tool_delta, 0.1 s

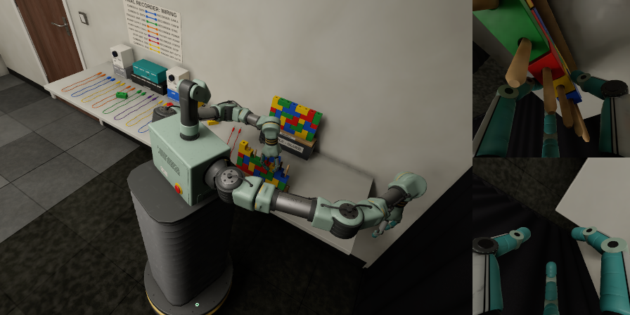R 632 849 562, -2 100 -5, 49 6 87, 67, tips 0 -42 147, 36 21 147, -36 21 146. L 273 931 925, 19 97 -13, 53 1 85, 36, tips 0 40 148, 16 -11 148, -15 -11 148. Base. Camera 1069, 7 69 72, 100 -10 0

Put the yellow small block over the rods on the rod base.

R576543497499498447501t500500500i500500500m500500500 L491499464500500500539t500514499i523489499m477489499 B500500500
